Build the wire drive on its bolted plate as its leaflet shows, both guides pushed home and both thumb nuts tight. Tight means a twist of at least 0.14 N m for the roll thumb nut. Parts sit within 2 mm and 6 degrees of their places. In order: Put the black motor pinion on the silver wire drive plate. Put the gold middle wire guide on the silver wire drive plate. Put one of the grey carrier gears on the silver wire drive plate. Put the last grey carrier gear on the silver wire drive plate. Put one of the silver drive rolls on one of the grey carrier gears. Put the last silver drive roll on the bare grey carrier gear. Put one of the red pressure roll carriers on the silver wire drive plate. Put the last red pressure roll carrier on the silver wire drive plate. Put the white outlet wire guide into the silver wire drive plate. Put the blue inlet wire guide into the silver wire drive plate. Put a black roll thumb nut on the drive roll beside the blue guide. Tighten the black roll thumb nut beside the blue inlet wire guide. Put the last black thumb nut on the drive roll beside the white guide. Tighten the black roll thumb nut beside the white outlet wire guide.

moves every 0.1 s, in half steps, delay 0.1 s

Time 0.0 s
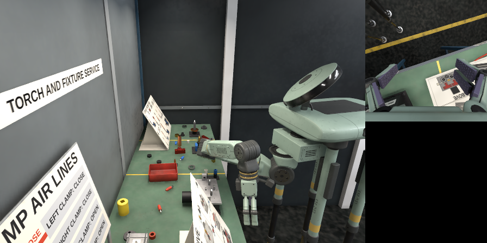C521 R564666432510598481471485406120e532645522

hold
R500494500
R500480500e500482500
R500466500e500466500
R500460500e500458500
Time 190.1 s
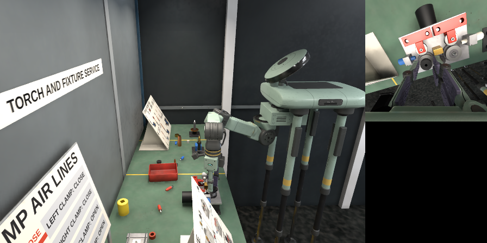C521 R530658468500600501522499598032e549617554

R500500500500388500500
R500500500500390500500
R500502500500390500500
R500502498498388500500
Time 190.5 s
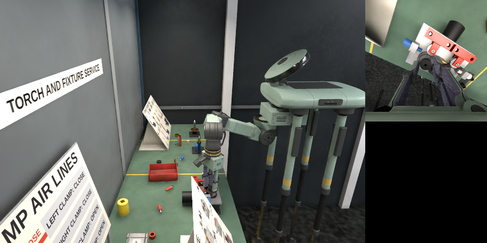C521 R530658468500600501442500582032e547619553

R498500500500390500500
R500498500500390500500
R500500500500388498500
R500500500500390498500
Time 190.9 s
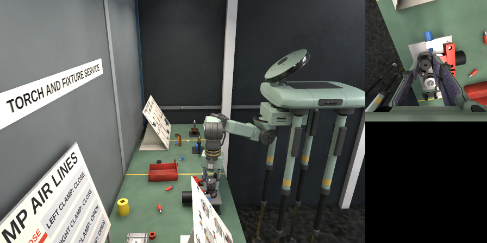C521 R530658467500600500401500512032e546622553

R500500500500390500500
R500500500500390500500
R500500500500388500500
R500502498500388500500
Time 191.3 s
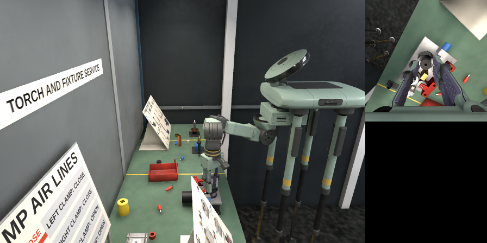C521 R530658467501600500424501435032e546624552

R500500498500386500500
R500500500500390500500
R500500502500392500500
R500500500500390500500
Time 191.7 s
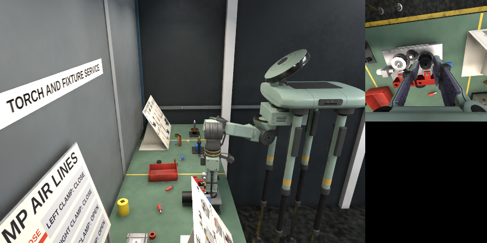C521 R530658467500600500498500400032e546626551

R500500500500388500500
R500500500500390500500
R500500500500390500500
R502500500500396498488
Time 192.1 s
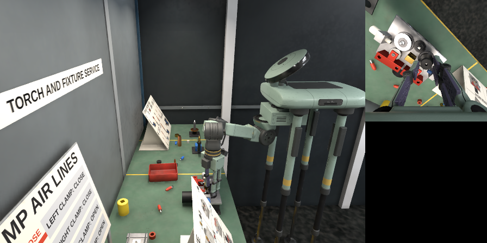C521 R530658467500600500573500431032e545627551

R502500500500436498500
R500500500500488500500
R500500500500546500500
R500500498500590500500
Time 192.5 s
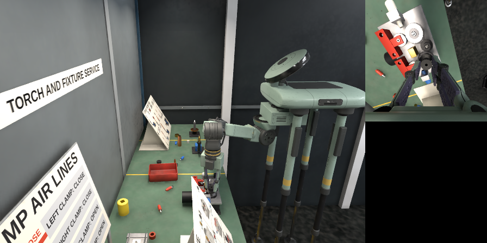C521 R530658467500600500591500458025e545628551

R500500498500608502493e507478505
R500500498500610502504
R498500498500612500500
R498500498500610500500
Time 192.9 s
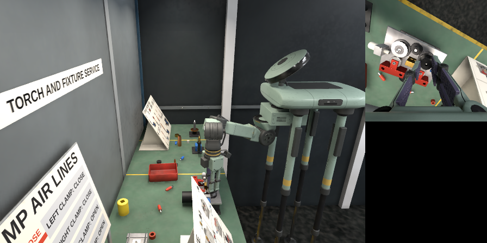C521 R530658468500600500533500406025e546625552

R498500498500612502500
R498500498500610502500
R498500498500614502500
R498500498500612502500
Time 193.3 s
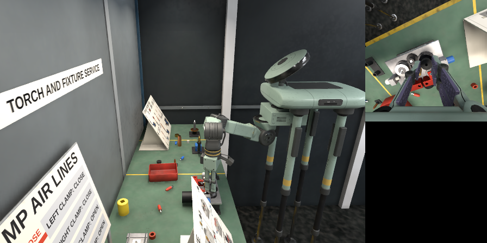C521 R531658468501600500453501412025e546623552

R498500498500614500500
R498500498500610500500
R496500498500610502500e500498502
R496500498500612502500
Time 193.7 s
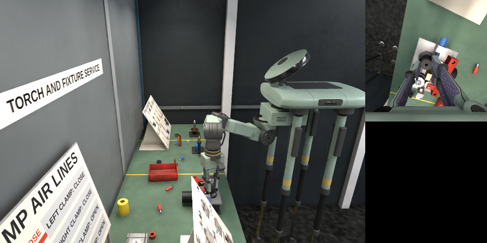C521 R531658468501600500403501476025e547621553

R496500500500614502500
R496500500500614502500
R496500500500610502500
R498500500500614502500
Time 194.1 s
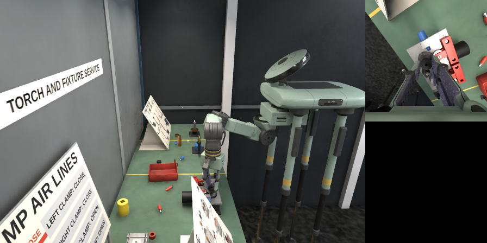C521 R531658468501600500417501556025e547619553

R498500500502612502500
R498500500502610502500
R498500500502612502500
R498498502502612502500
